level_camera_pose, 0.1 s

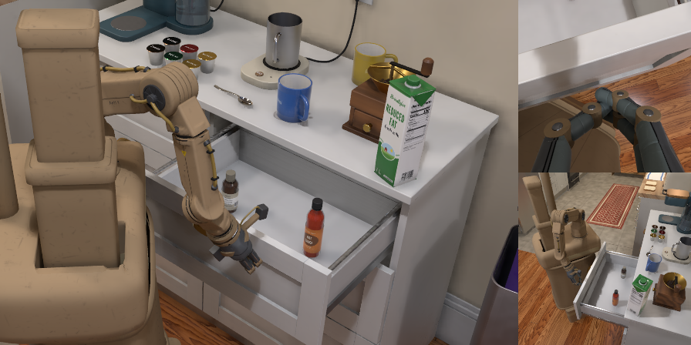R 39 1007 1112, 40 86 31, 61 0 -79, 0, tips 0 1 119, 10 -2 121, -10 -2 121. Camera 1738, 3 58 82, 100 -5 0
R510752528540586531561500421000t500500500i500500500m500500500

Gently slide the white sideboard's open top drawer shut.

R512752531541586531562499422000t500510494i500491495m500491495
